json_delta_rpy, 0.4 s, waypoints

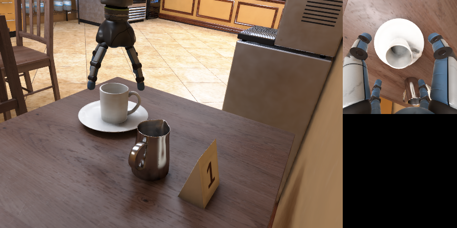R 253 -499 137, 0 0 -100, -75 -66 0, 150, tips 0 -86 147, 86 0 146, 0 86 146, -86 0 146. Camera -464 -422 411, 84 -29 -46, -27 -96 11

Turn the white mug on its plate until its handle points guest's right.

{"arm": {"position": {"x": 3.8, "y": 2.9, "z": -65.3}, "rotation": {"roll": 0.1, "pitch": 0.1, "yaw": -1.1}, "thumb": {"thumb_x": 0.0, "thumb_y": -0.6, "thumb_z": 0.0}, "index": {"index_x": -0.1, "index_y": 0.0, "index_z": 0.1}, "middle": {"middle_x": 0.0, "middle_y": -0.1, "middle_z": 0.1}, "ring": {"ring_x": 0.7, "ring_y": 0.0, "ring_z": -0.1}}}
